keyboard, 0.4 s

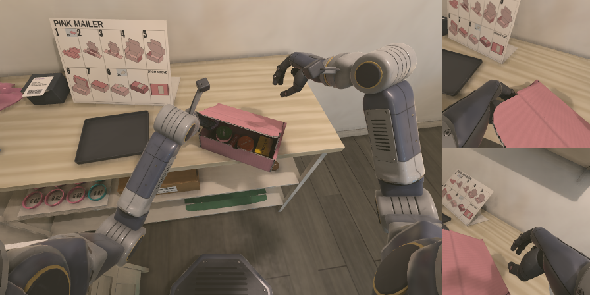R 163 357 444, -31 93 22, -23 -30 93, 23, tips 14 28 124, 24 66 126, 6 66 125, -10 40 66, -21 39 60. L -36 491 423, 60 75 27, 64 -24 -73, 0, tips 27 -43 122, 24 -58 126, 6 -47 120, -10 -43 56, -22 -42 51. Base. Head 0 55. Camera 594, 0 82 57, 100 0 0

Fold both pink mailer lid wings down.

R> a66 r8 w5 i5 q14 l6 L> thumb 1 -1 -1
